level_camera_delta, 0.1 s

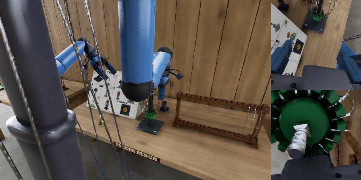R 131 349 708, 0 100 0, 45 0 89, 9. L -151 252 813, 64 74 -21, -32 0 -95, 94. Base. Camera 1309, -1 40 92, 100 3 0

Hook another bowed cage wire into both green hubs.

R504498498500500500501
